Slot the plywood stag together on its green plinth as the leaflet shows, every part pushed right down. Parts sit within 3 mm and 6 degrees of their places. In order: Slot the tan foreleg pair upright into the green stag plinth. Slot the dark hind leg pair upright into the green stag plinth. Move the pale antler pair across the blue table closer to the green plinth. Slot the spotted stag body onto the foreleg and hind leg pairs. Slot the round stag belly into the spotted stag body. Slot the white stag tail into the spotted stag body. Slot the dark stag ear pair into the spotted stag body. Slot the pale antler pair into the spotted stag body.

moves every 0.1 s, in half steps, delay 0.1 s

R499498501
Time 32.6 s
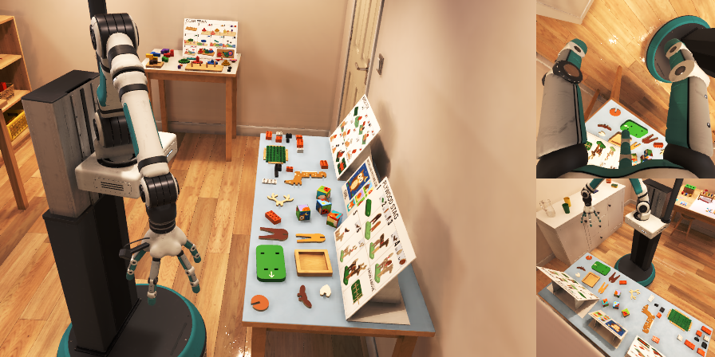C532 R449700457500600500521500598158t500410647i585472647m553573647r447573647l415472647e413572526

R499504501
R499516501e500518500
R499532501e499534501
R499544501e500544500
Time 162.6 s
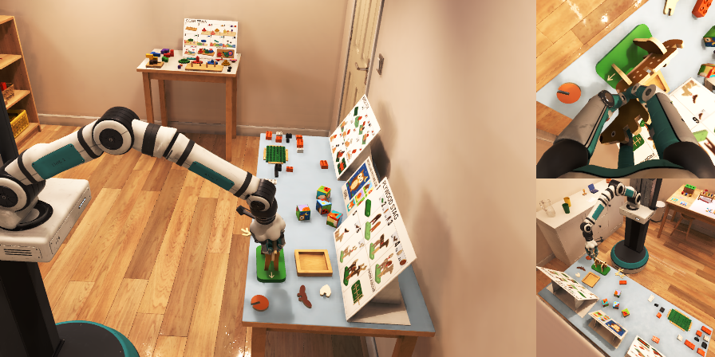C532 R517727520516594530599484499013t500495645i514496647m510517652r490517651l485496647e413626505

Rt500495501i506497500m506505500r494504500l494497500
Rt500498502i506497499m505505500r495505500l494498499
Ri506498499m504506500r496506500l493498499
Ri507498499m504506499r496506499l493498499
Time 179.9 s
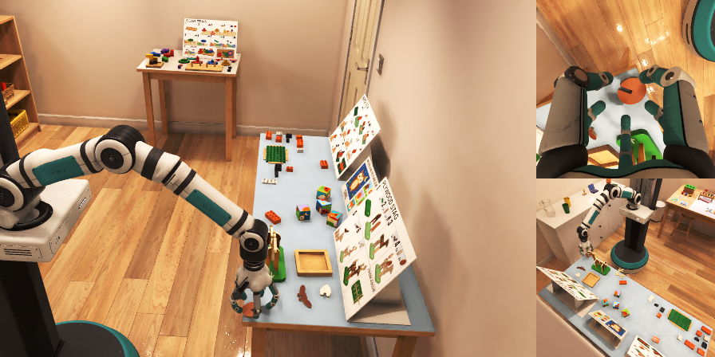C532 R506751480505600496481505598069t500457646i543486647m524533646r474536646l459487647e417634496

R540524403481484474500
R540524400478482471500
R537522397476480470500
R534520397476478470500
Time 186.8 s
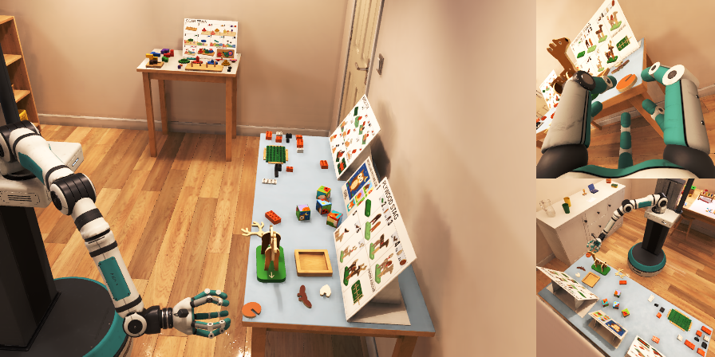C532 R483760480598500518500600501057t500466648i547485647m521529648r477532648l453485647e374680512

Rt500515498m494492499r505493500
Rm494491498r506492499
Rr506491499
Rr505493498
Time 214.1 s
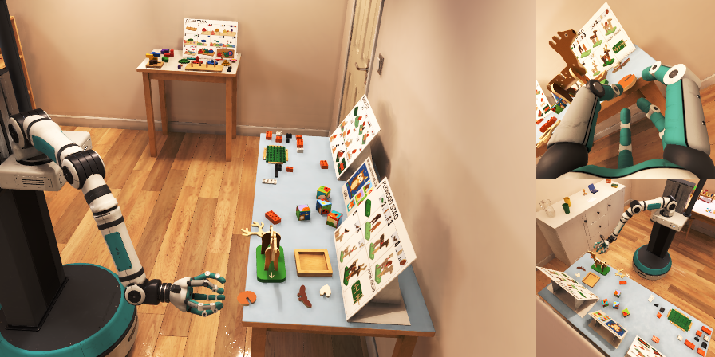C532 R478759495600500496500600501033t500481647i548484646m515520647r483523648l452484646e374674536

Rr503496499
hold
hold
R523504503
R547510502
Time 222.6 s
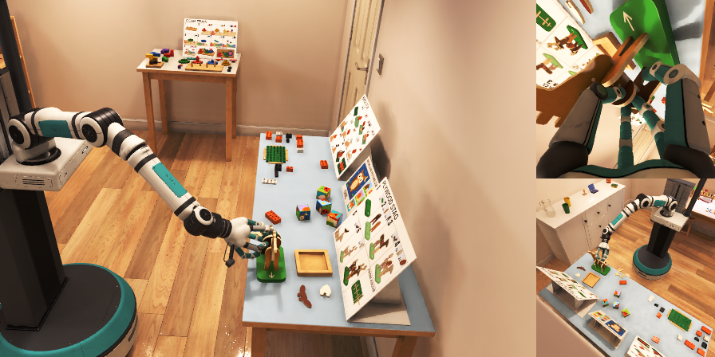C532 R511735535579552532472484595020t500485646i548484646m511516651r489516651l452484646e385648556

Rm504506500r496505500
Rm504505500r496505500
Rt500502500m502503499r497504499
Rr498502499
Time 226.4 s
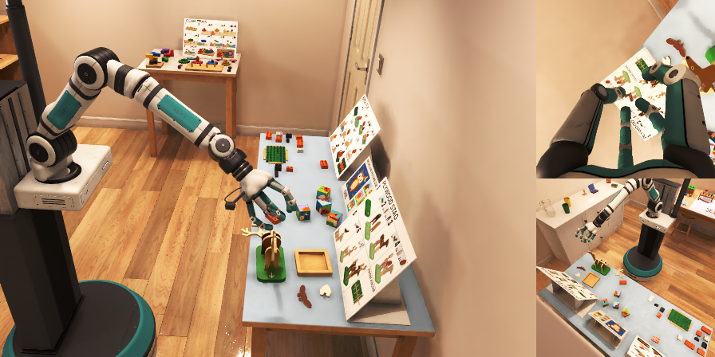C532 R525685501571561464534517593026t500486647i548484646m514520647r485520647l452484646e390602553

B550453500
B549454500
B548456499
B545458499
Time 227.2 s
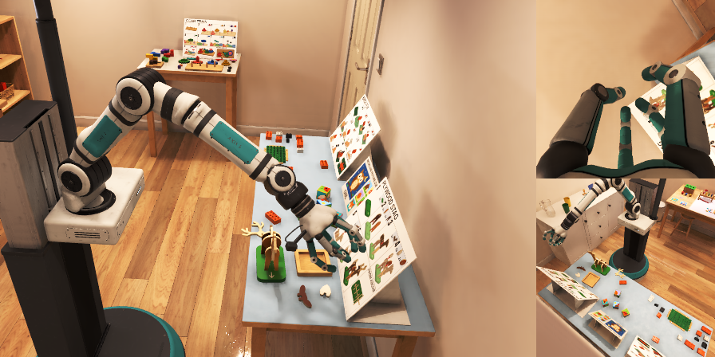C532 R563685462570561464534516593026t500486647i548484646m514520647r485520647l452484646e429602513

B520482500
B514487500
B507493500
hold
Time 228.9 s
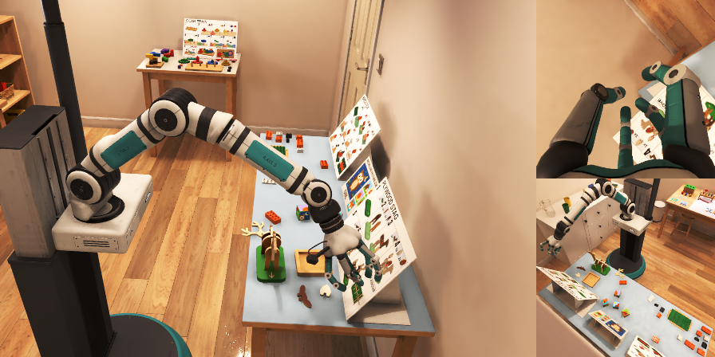C532 R572705463547580463538519590026t500486647i548484646m514520647r485520647l452484646e451613506

R486582589522496537500
R481576593523494536500
R478568596525492532500
R479560590525490529500
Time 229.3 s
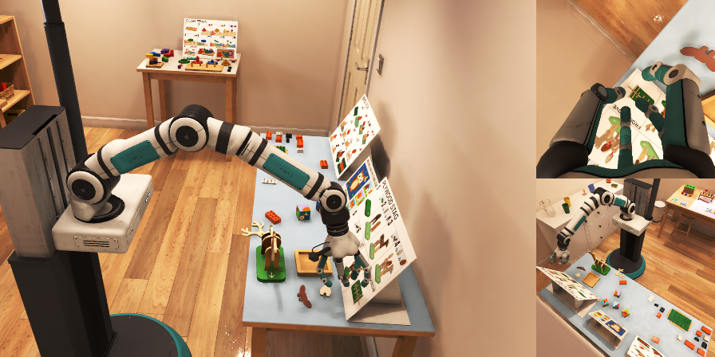C532 R568726486520596480531513594026t500486647i548484646m514520647r485520647l452484646e463628511

R477554580522490526500
R480546566518492519500
R484536552515494513500
R488526534511496509500
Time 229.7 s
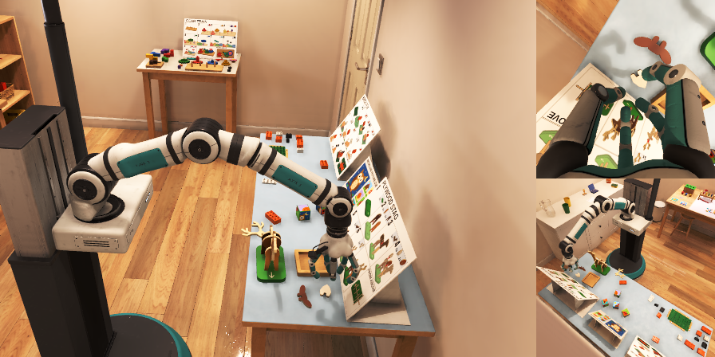C532 R564737502505600494524505597026t500486647i548484646m514520647r485520647l452484646e467635513

R493518515506496506500
R494510506503498503500
hold
R499498499
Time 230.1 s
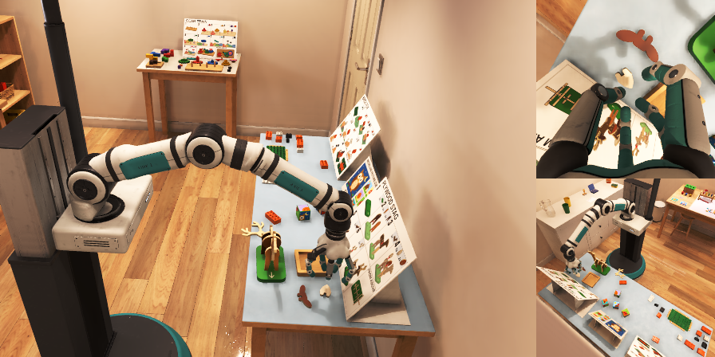C532 R562742507500600499521501598026t500486647i548484646m514520647r485520647l452484646e468639514

hold
hold
hold
R497498497
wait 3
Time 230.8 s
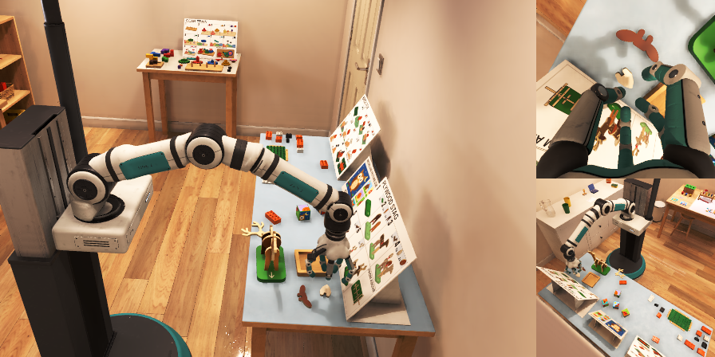C532 R562742507500600500521500598026t500486647i548484646m514520647r485520647l452484646e468639514

Rt500491498i492503501m505506499r496506499l508503501
hold
Rt500490499i492503501m504506500r495507500l509503501
Rt500485502i491503500l510503500
Rt500488502i490503500l510503500
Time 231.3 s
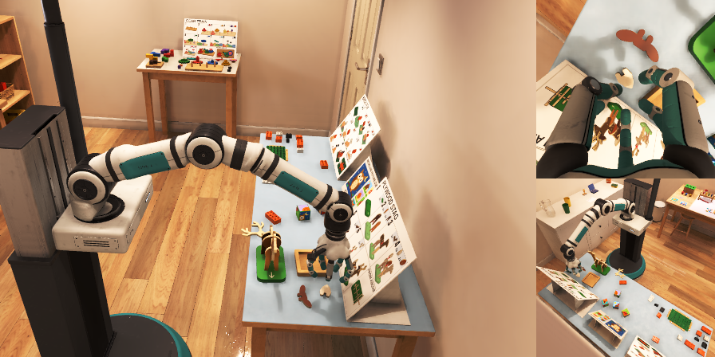C532 R562742507500600500521500598040t500477645i541487647m518525646r482525646l459487647e468639514

Rl507503499
hold
hold
Rl501500500
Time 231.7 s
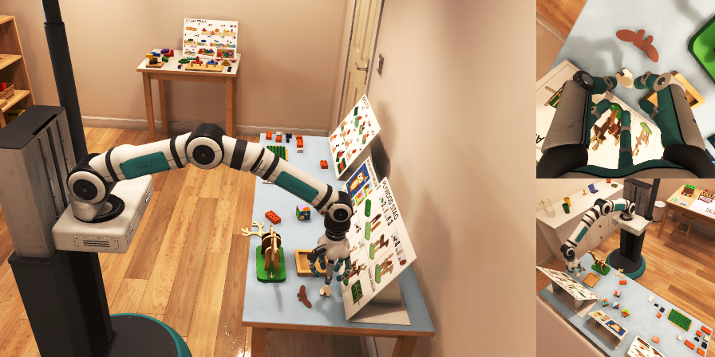C532 R562742507500600500521500598051t500466647i531490647m519526646r480528646l468490647e468639514

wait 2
R497518497500504500500
R497538497500508500500
R497552497500508500500
R499554499501508499500
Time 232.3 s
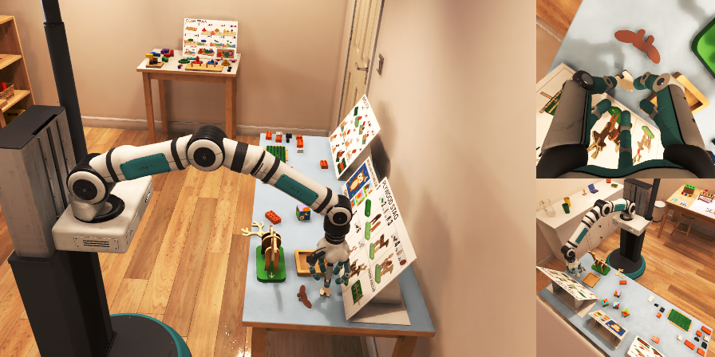C532 R562746507500600499524501597051t500465647i531490647m519526646r480528646l469490647e469641514

R499548499
R499536499
R499522499
R499512499
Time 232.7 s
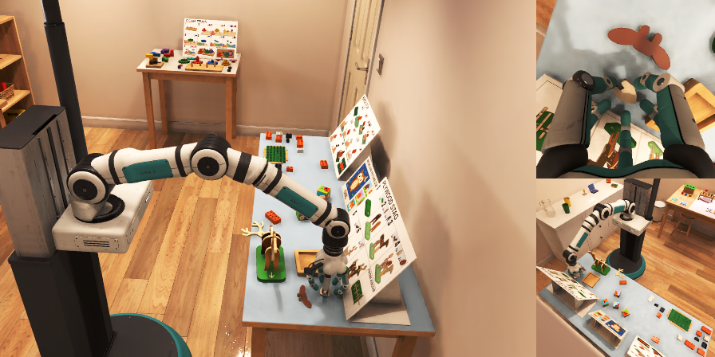C532 R562757507500600500527500596051t500465647i531490647m519526646r480528646l469490647e471647514

hold
hold
hold
R496498499t500504500i495501500m498497500r502497500l504501500
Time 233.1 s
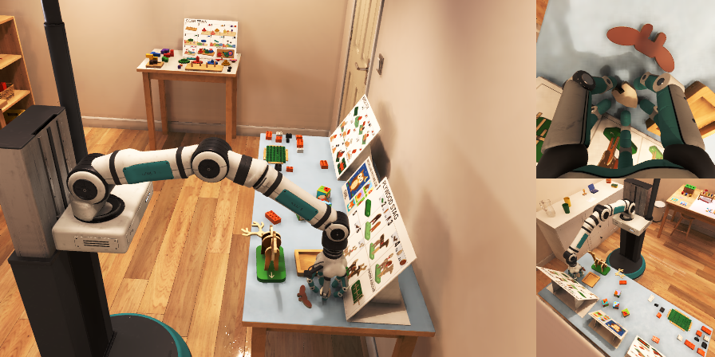C532 R562759507500600500527500596051t500465647i531490647m519526646r480528646l469490647e472649513

R497500500t500506500i494502500m498496500r503496500l505502500
Rt500506500i494502500m497496500l505502500
Rt500506500i494502499m497496500r503496500l505502500
Rt500506500i494502499m497496500r503496500l505502500
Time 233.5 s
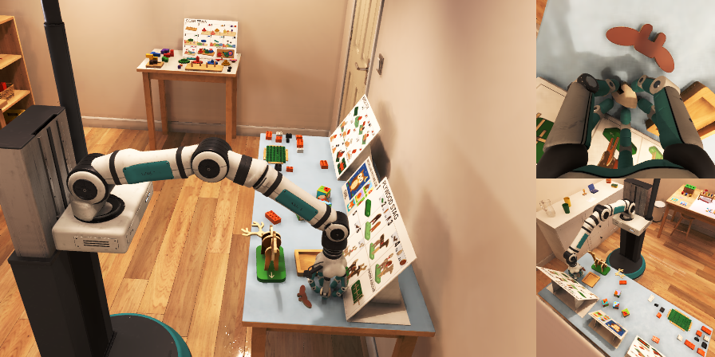C532 R562759507500600500527500596041t500472647i525492647m516523647r483524646l474492647e472649513

Rt500506500i494502500m497496500r503496500l505502500
Rt500501500i499500500m500499500r501498500l501500500
Rt500504498i494502497m496495497r503495498l507502497
Rt500509495i488504493m493490494r507490494l513504493
Rt500512494i484505491m490487492r510487492l516505491
hold
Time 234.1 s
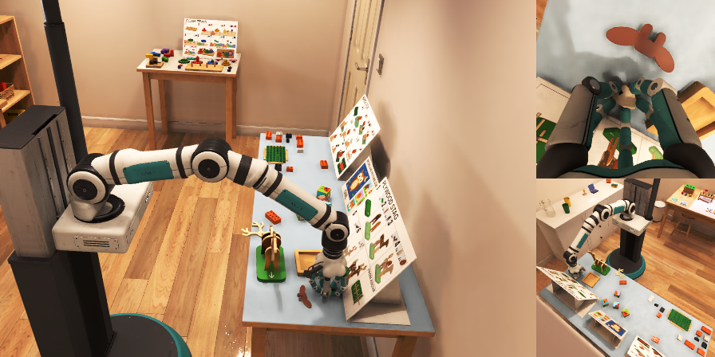C532 R562759507500600500527500596033t500476647i522493647m514520646r484521647l477493647e472649514

Rt500505497i490503495m494493495r505494496l510503495
Ri490503494m493492495r506493495l510503495
Rt500506497i488503494m493491494r507492495l511503494
hold
R496502499
R496500499
hold
R497498497
R497496497
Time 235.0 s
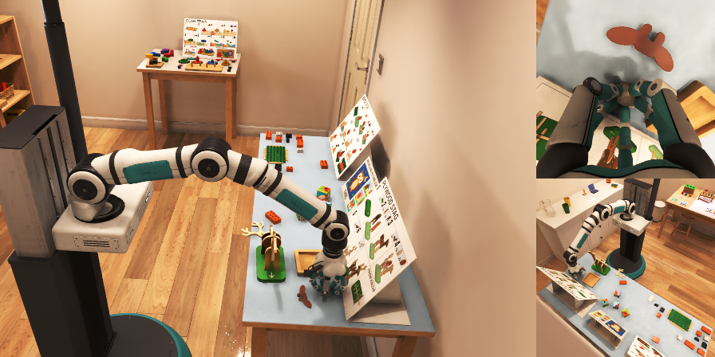C532 R562758507500600500527500596027t500480645i519494645m513517645r486518645l480494645e472648514

R499494499
R497492500
R497490500
R499486499
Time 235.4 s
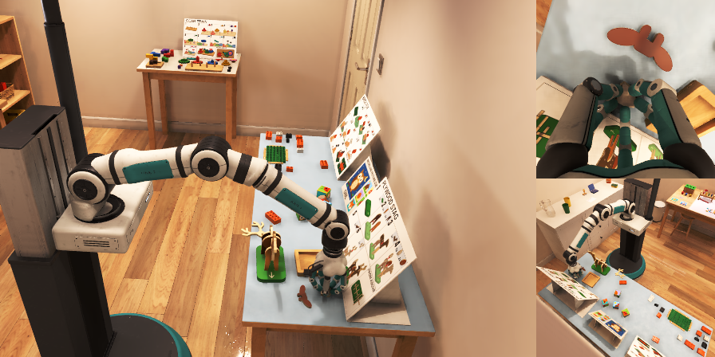C532 R562757507500600500527500596027t500480645i519494645m513517645r486518645l480494645e471648513

R499480499
R497474497
R497474497
R497482500
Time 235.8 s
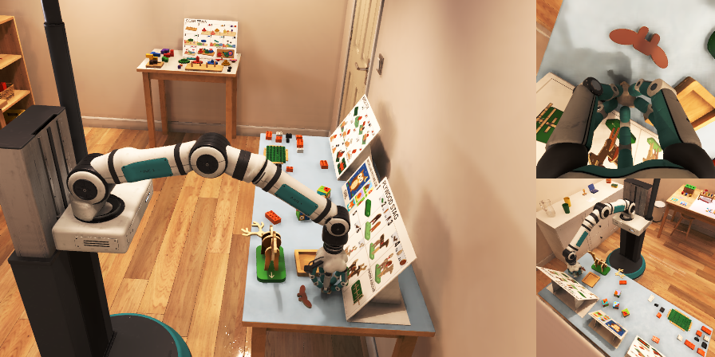C532 R562752507500600500527500596027t500480645i519494645m513517645r486518645l480494645e470644513

R497494500
hold
hold
R498478516500494500500
R497460537500486500500
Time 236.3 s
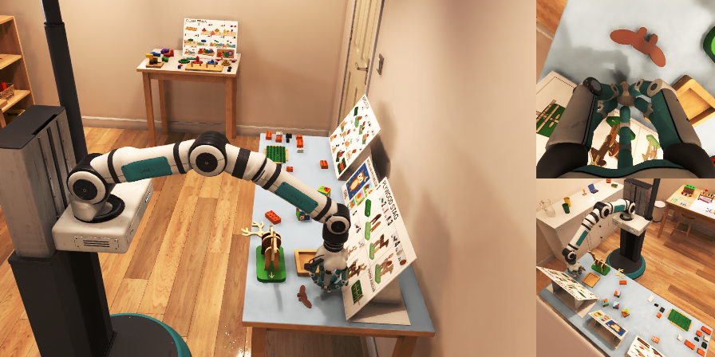C532 R562752507500600500527500596027t500480645i519494645m513517645r486518645l480494645e470644514

R493460568500476500500
R488472595500466500500
R485484611500460500500
R481492616500458500500
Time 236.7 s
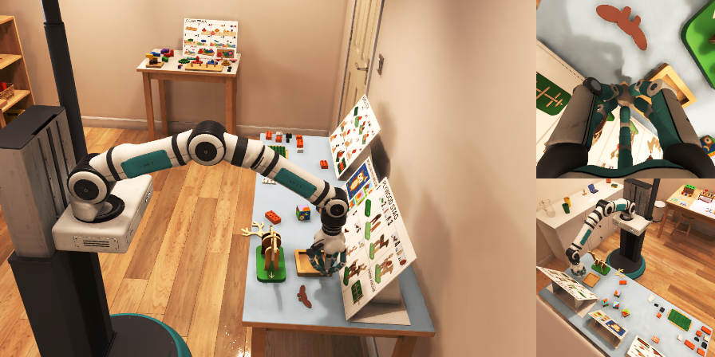C532 R561745521500600500510500600026t500480645i519494645m513517645r486518645l480494645e468638520

R474496617500456500500
R470496615500456500500
R467494613500456500500
R461496610501456501500
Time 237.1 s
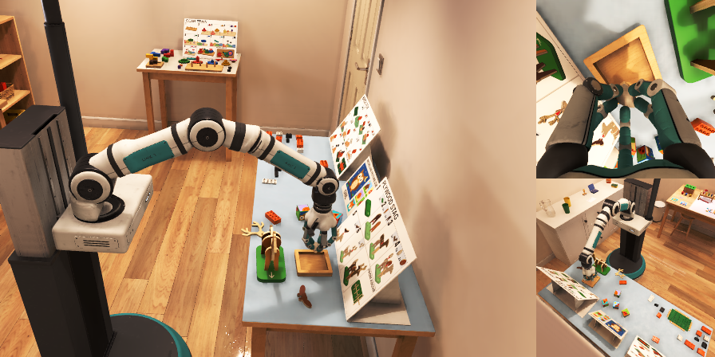C532 R556744547500600499477501597026t500480645i519494645m513517645r486518645l480494645e466634533

R456496610501456501500
R451496608501456499500
R446498605501454499500
R443498602501454501500
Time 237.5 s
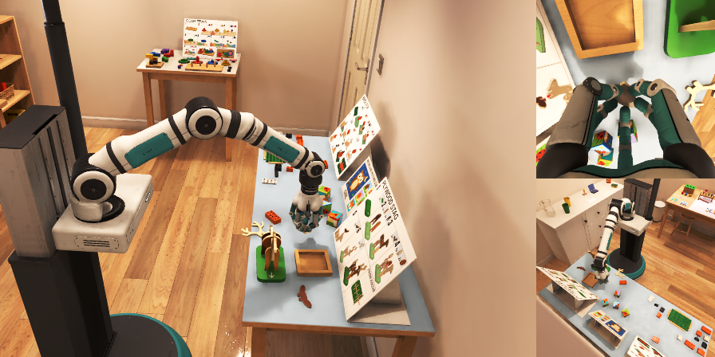C532 R547744571500600499446501584026t500480645i519494645m513517645r486518645l480494645e461631544

R440498599501456501500
R433500595501456501500
R429498593500454500500
R426498591501454499500
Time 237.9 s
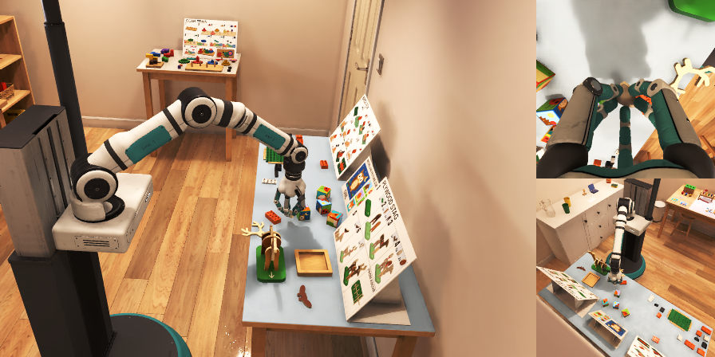C532 R533744594500600499420500560026t500480645i519494645m513517645r486518645l480494645e455628555

R423500588503454500500
R421502582501456501500
R424506574500460500500
R430510562500462500500
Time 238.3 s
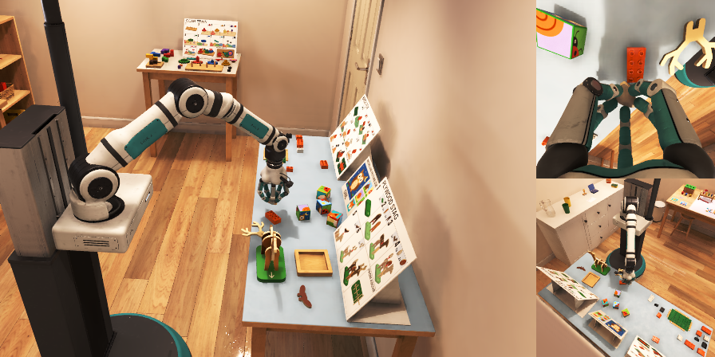C532 R517744613500600500404500529026t500480645i519494645m513517645r486518645l480494645e447625564

R441514548501470501500
R453518535501478501500
R470520521500486500500
R483518508500492500500
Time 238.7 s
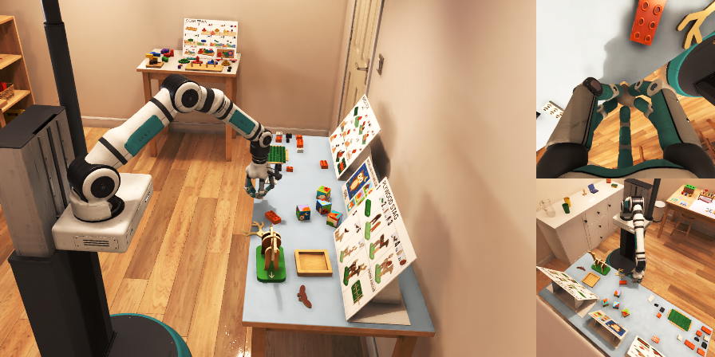C532 R504748625500600500400500506026t500480645i519494645m513517645r486518645l480494645e442624570

R493510501
hold
hold
hold
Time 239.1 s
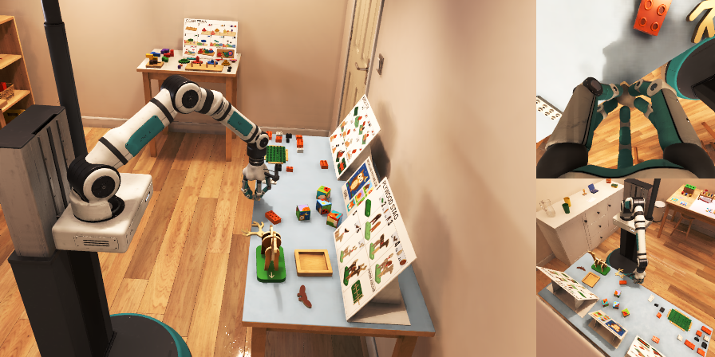C532 R502751626500600500400500502026t500480645i519494645m513517645r486518645l480494645e442625571

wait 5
R499506499
R500514500
R500520500
R500522500501502499500
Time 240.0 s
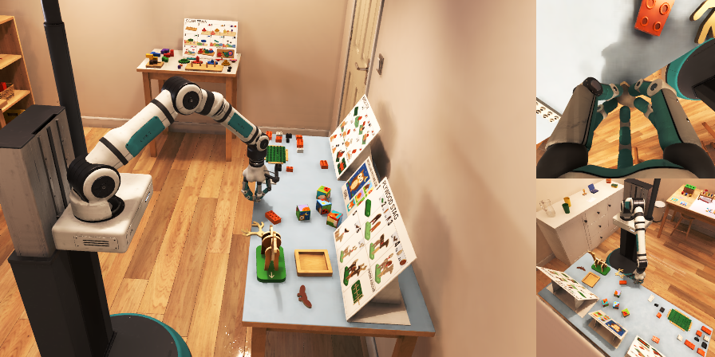C532 R502753626500600500400500502026t500480645i519494645m513517645r486518645l480494645e443627572

R499520499
R499514499
R499508499
R499504499
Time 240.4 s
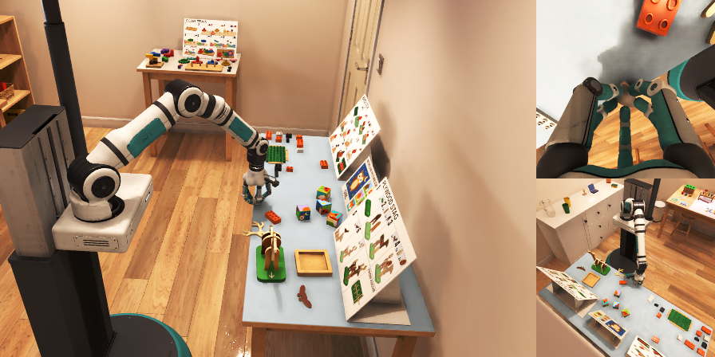C532 R502758627501600500400501503026t500480645i519494645m513517645r486518645l480494645e444630573

hold
hold
R499498499
hold
Rt500496499i503499500m502502500r498502500l497499500
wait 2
